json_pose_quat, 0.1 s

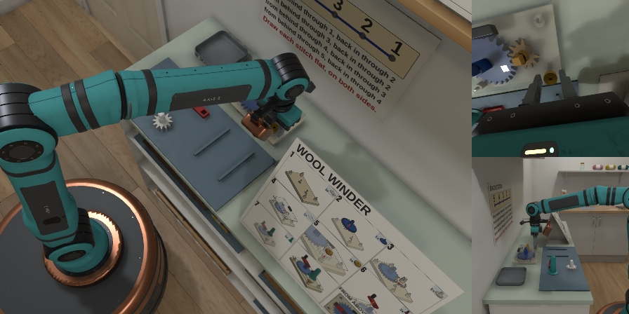R 708 52 56, 1 0 -100, 46 -89 0, 34. Base. Camera 410 -445 1001, 16 41 -90, 96 -28 4
{"arm": {"position": [0.708, 0.052, 0.056], "rotation": [0.001, 0.972, 0.235, 0.003], "gripper": 0.034}, "base": [0.000, 0.000, 0.000]}

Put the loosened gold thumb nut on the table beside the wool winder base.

{"arm": {"position": [0.708, 0.051, 0.057], "rotation": [0.001, 0.983, 0.183, 0.002]}}
